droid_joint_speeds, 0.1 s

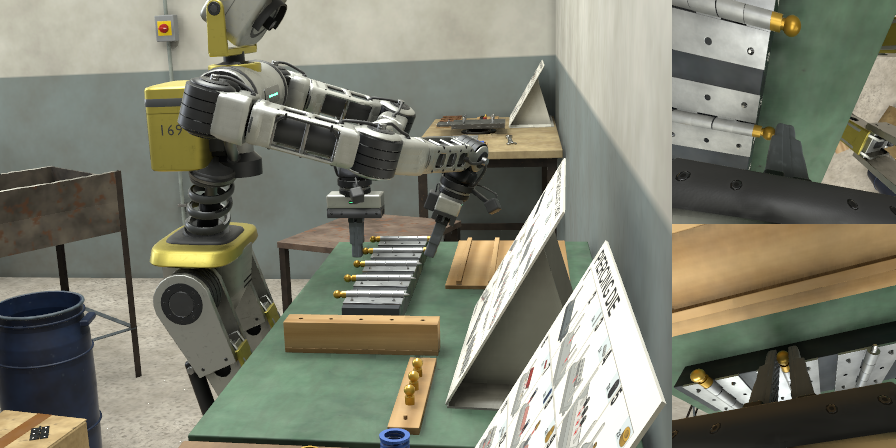R joints 72 -1 -88 60 93 -93 -118, 408 46 43, -38 1 -93, -3 -100 0, 13. L joints 70 26 -99 127 -115 87 12, 257 50 40, -1 0 -100, -100 3 1, 0. Torso joints 434. Base. Camera 541 -1776 511, -17 96 -22, 99 16 -5

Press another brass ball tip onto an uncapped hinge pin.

[-0.01, 0.02, 0.00, 0.06, -0.01, 0.01, 0.04, 1.00, 0.00, 0.00, 0.00, 0.00, 0.00, 0.00, 0.00, 1.00, 0.000, 0.000, 0.000, 0.00]
